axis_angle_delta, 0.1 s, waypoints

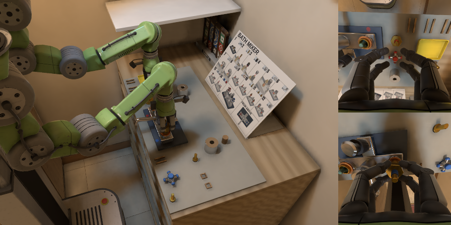R 487 -22 107, 0 0 -100, -7 -100 0, 15, tips 19 -14 145, 18 17 145, -18 15 145, -18 -17 145. L 505 218 125, 0 0 -100, -1 100 0, 23, tips 19 19 147, 18 -20 147, -18 -20 147, -18 20 147. Base. Camera 280 -682 896, 22 66 -72, 95 -32 0

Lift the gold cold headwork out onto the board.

right position: 0.0 -0.1 1.2; rotation: -0.32 0.23 -0.92 0.4; gripper: 0.0; thumb: -0.1 2.1 -1.0; index: 0.1 -3.4 -1.9; middle: 0.1 -3.3 -1.9; ring: 0.1 3.5 -2.0
left position: 0.0 0.0 0.0; gripper: 2.4; thumb: 0.0 0.0 0.0; index: 0.0 0.0 0.0; middle: 0.0 0.0 0.0; ring: 0.0 0.0 0.0
base: 0.0 0.1 0.0
